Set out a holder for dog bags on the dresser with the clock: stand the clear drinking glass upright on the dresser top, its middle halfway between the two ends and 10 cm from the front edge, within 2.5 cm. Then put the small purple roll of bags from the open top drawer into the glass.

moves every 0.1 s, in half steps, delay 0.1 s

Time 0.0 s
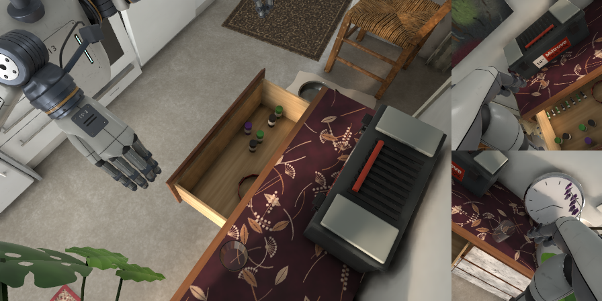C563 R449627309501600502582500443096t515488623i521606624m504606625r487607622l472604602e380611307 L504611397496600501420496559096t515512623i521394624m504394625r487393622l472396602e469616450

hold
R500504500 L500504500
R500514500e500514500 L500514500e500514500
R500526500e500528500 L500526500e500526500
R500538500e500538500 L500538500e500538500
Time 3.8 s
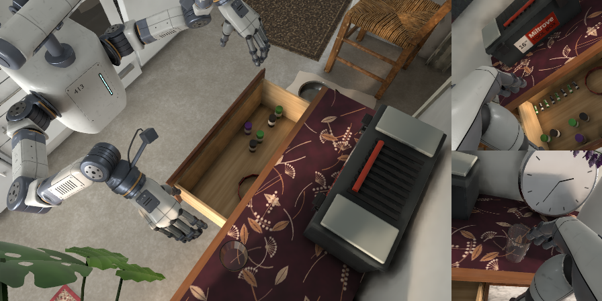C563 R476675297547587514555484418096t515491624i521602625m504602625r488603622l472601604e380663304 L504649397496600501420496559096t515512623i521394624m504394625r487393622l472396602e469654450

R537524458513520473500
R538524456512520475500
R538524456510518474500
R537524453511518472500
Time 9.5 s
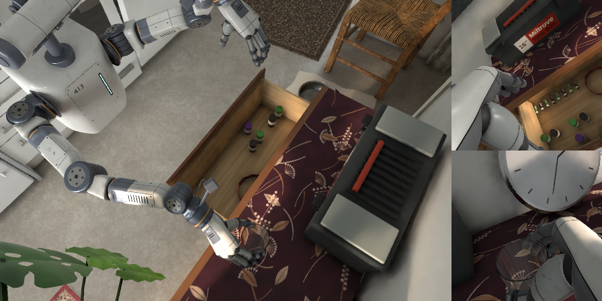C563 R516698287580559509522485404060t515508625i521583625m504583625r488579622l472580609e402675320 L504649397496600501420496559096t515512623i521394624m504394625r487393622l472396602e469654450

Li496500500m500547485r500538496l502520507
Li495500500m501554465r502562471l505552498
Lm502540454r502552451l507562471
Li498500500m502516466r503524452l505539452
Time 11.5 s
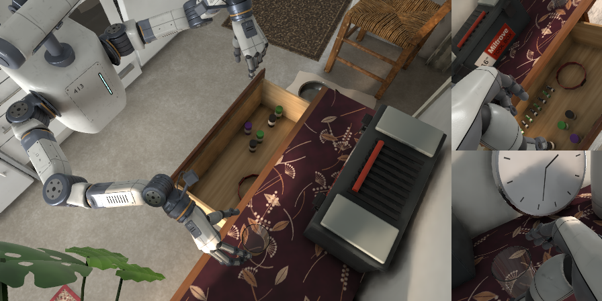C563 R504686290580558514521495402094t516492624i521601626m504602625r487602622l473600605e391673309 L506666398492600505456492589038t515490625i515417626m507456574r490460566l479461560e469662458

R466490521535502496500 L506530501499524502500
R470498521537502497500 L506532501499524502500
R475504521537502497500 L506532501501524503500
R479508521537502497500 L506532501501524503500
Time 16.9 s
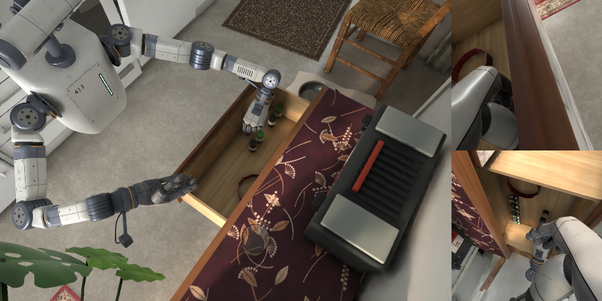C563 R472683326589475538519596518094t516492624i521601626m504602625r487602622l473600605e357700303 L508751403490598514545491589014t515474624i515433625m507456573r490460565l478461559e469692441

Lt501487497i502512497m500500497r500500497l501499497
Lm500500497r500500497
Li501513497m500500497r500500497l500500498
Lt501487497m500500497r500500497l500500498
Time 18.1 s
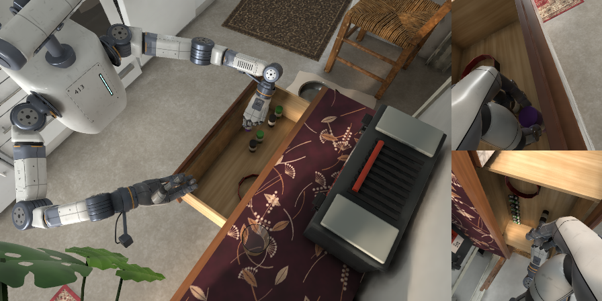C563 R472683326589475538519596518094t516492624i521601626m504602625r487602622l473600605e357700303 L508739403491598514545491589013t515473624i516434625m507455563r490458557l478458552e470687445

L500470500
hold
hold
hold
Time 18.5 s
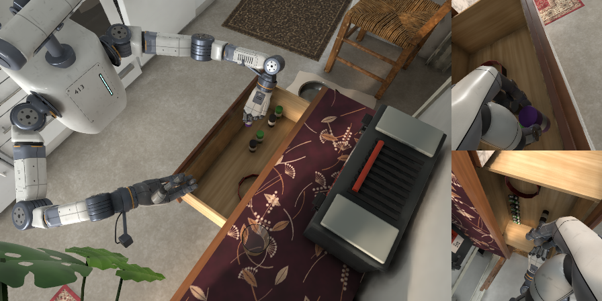C563 R472683326589475538519596518094t516492624i521601626m504602625r487602622l473600605e357700303 L508734403490598514545491589013t515472624i515433625m507455563r490458556l478459551e471686446

Rm500499500
Rt499499500i498502499m500485499r500493500l499500500
Rt499498500i496503499m501456484r500463494l501481505
Rt500497499i495504498m502450464r502443471l505451495
Rt500497499m502463453r503451449l507442468
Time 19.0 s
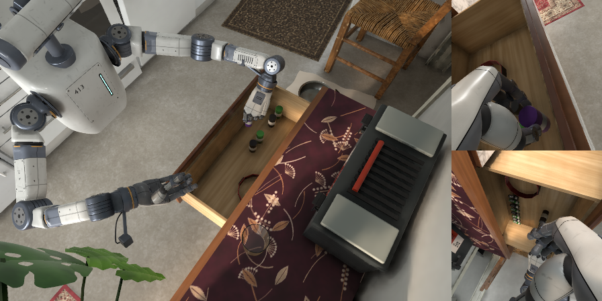C563 R472683326589475538519596518076t515490624i517605624m504558608r487562613l474575610e357700303 L508734403490598514545491589013t515472624i515433625m507455563r490458556l478459551e471686446

Rl505464452
Rl502490465
Rr500500495l500501484
Rm500500499r500501495l500501495
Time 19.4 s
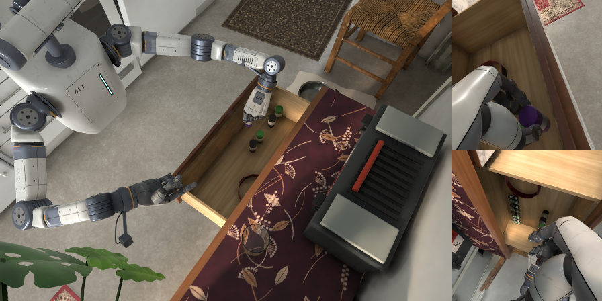C563 R472683326589475538519596518069t515488623i516601625m506543575r490539571l479538562e357700303 L508734403490598514545491589013t515472624i515433625m507455563r490458556l478459551e471686446

Rt500506501i499498500
Rt500517501i499489500 L499484497497500501500
Rt500516501 L499464493496500500500
Rt500513500i500493499r500500499 L499438488491500500500
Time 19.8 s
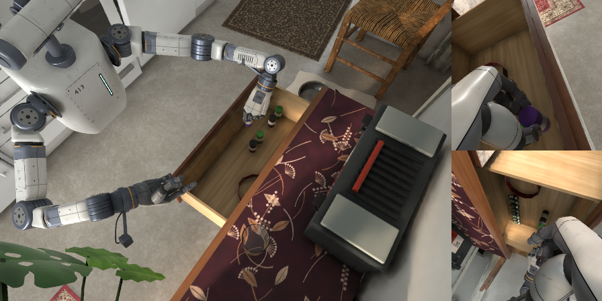C563 R472683326589475538519596518050t515502624i515591626m506544575r490540567l479539560e357700303 L508730402490599513545493589013t515472624i515433625m507455563r490458556l478459551e471685446

Rt500507500i500491499 L499418484488500501500
Rt500507500i500496500 L496408476483500503500
Ri500495500 L490406469479500503500
Rt500504500i500497500 L485412462472500502500e501478507
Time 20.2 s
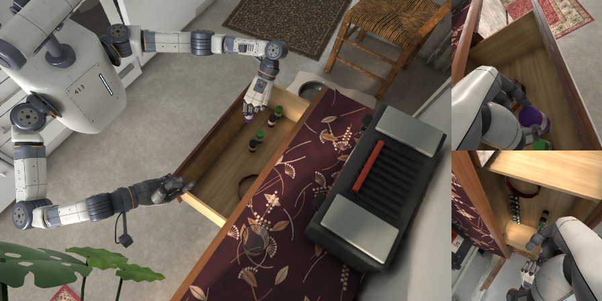C563 R472683326589475538519596518038t515511624i515584625m506544575r490540566l479539560e357700303 L507711397489599500545505589013t515472624i516433625m507455563r490458556l478459551e472679445

Rt500501500i500498500 L478422457468500503500
Rt500505500i500494500m500500499l500500499 L475440455467500504500
Rt500500501i500499500 L475454455466500506500
Rt500499500 L476462453464500505500
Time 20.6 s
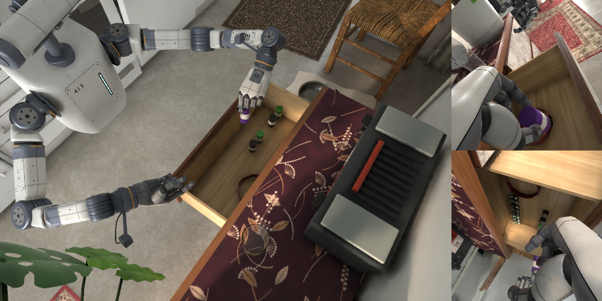C563 R472683326589475538519596518032t515514624i515579625m506544574r490540566l479539559e356699303 L502696386487596477545527585013t515472624i516433625m507455563r490458556l478459551e471679448

L476470453465500504500
Rm500500501 L474478452465500504500
L474482452465500504500
L475484455467500504500
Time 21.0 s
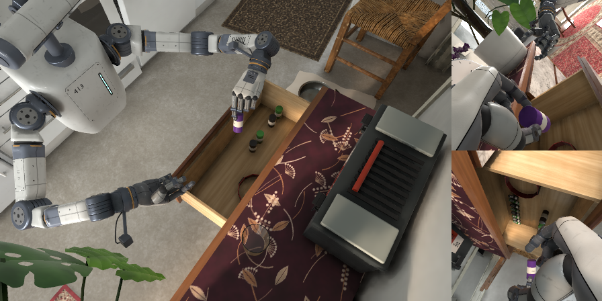C563 R472683326589475538519596518035t515512624i515581625m506544574r490540566l479539559e356699303 L497689374485587452544549575013t515472624i516433625m507455563r490458556l478459551e470687449

L473486454464500505500e491536505
L473486454464500505500e490538502
R502500501 L473484454465500504500
R506498505 L474482452465500504500
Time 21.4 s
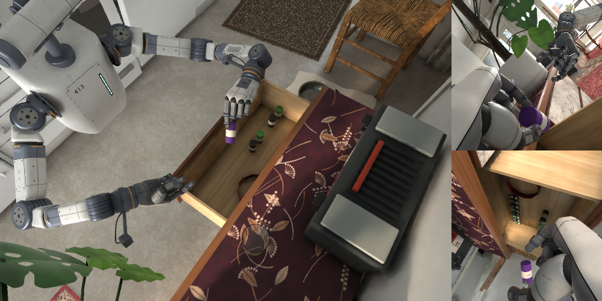C563 R472683326589475538519596518035t515512624i515581625m506544575r490540566l479539559e357700303 L491685363483571432542568560013t515472624i516433625m507455563r490458556l478459551e468695449

R515496511 L474484452465500504500
R519494516 L475486451465500504500
R518492517 L475486451465500504500
R518492517 L476486453467498504500
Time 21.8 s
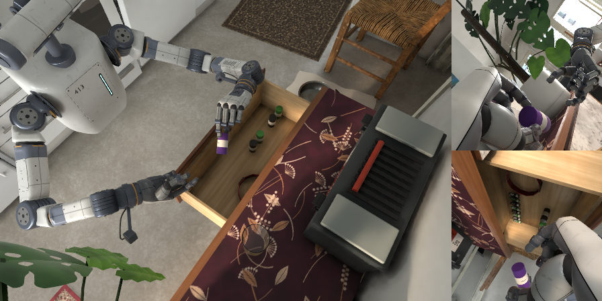C563 R475682329589475538519596518035t515512624i515581625m506544575r490540566l479539559e361700303 L486680352482551416541582541013t515472624i516433625m507455563r490458556l478459551e465703442

R518494517 L477486456470498503500
R519494516 L481490465477500502500
R516494512 L488494474484500501500
R510496507 L494498489490500502500
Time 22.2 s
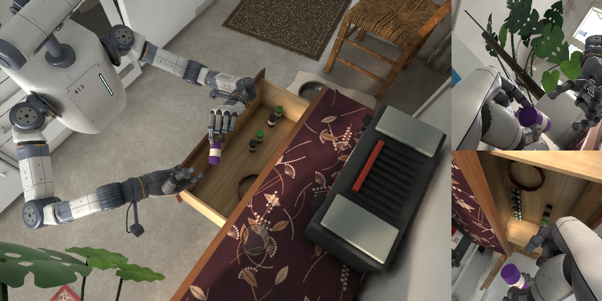C563 R479680333589475538519596518035t515512624i515581625m506544575r490540566l479539559e365699304 L482676344481535408539588526013t515472624i516433625m507455563r490458556l478459551e461709435

L497498496
hold
R500500500
hold
R511498505
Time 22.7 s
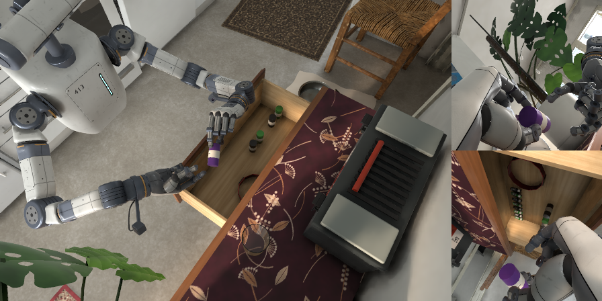C563 R479680333589475538519596518035t515512624i515581625m506544575r490540566l479539559e365699304 L482676344481533408539589524013t515472624i516433625m507455563r490458556l478459551e461710435

R522494510
R529492514
R531490514
R531492514
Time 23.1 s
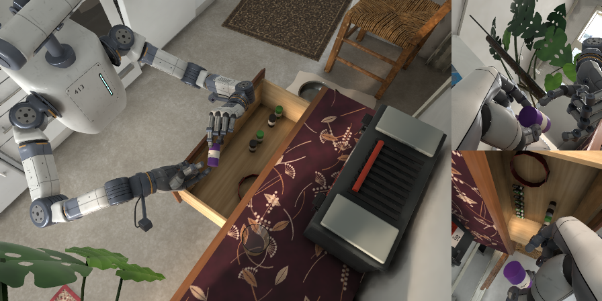C563 R485679336589475538519596518035t515512624i515581625m506544575r490540566l479539559e372698305 L482676344481534408539589524013t515472624i516433625m507455563r490458556l478459551e461710435

R525492512
R514496507
R505498503
hold
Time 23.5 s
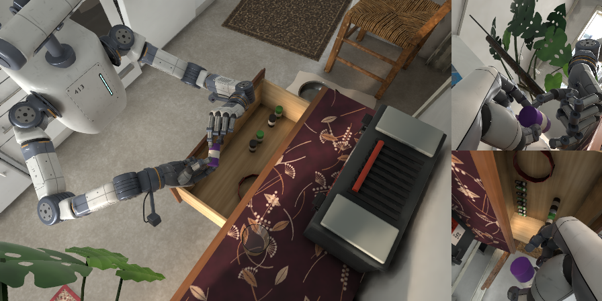C563 R489677338589475538519596518035t515512624i515581625m506544575r490540566l479539559e375697306 L482676344481534408539589524013t515472624i516433625m507455563r490458556l478459551e461710435

hold
Rt500505500i500495500
hold
Rt500505500i500495500
Rt500504500i500495500
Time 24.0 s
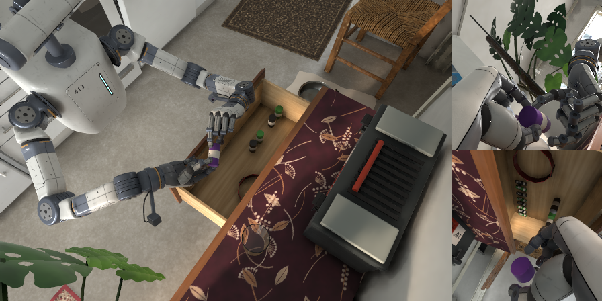C563 R489677338589475538519596518028t515517624i515576625m506544575r490540566l479539559e375697306 L482676344481534408539589524013t515472624i516433625m507455563r490458556l478459551e461710435

Rt500504500i500495500
Rt500504500i500495500
Rt500504500i500495500 Lt502487497r500499500
Rt500504500i500495500
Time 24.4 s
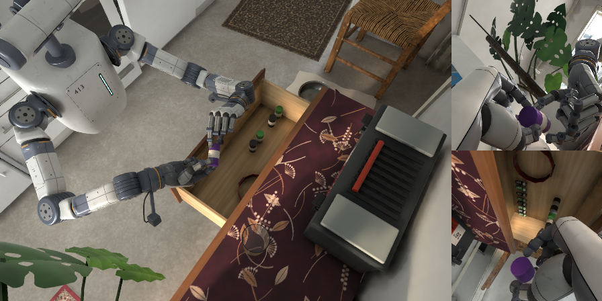C563 R489677338589475538519596518021t515521624i515571625m506543575r490540566l479539559e375697306 L482676344481534408539589524013t515472624i516433625m507455563r490457556l478459551e461710435

Rt500504500i500495500
Rt500504500i500495500
Rt500504500i500495500
Rt500501500i500498500
